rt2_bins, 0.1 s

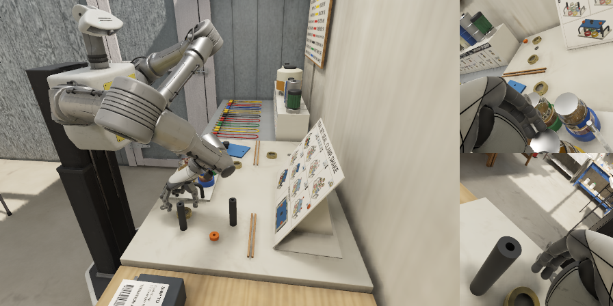R 386 -234 44, 0 0 -100, -99 -17 0, 70, tips 12 8 134, 25 93 135, 7 94 135, -11 44 71. L 347 -47 150, 0 1 -100, -72 -69 -1, 25, tips 15 -32 134, 25 -72 135, 6 -74 135, -11 -46 60. Base. Camera 649 -870 583, -13 88 -46, 99 13 -2

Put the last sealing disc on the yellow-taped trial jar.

0 128 128 128 128 128 128 83 128 128 128 128 128 128 128 128 128 128 128 128 128 128 127 128 128 128 230 128 128 128 128 128 128 128 128 128 128 128 128 128 128 128
